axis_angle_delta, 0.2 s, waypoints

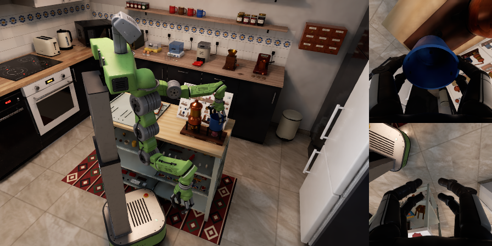R 150 -498 71, -9 -4 -100, 43 -90 0, 31, tips 18 -24 147, 18 23 146, -18 24 147, -18 -24 146. L 671 0 178, 10 1 -100, -6 100 0, 90, tips 19 55 147, 18 -52 147, -18 -52 147, -18 54 147. Base. Camera -207 -1132 1109, 39 72 -58, 90 -44 6

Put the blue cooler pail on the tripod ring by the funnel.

right position: 0.1 0.0 0.0; gripper: 3.1; thumb: 0.0 0.0 0.0; index: 0.0 -0.1 0.0; middle: 0.0 0.0 0.0; ring: 0.0 0.0 0.0
left position: 0.0 0.0 0.0; rotation: -0.60 0.77 -0.22 0.1; gripper: 7.6; thumb: -0.1 -1.8 0.0; index: 0.1 2.9 -0.3; middle: 0.2 2.9 -0.3; ring: 0.2 -3.1 -0.3
base: 0.0 0.0 0.0
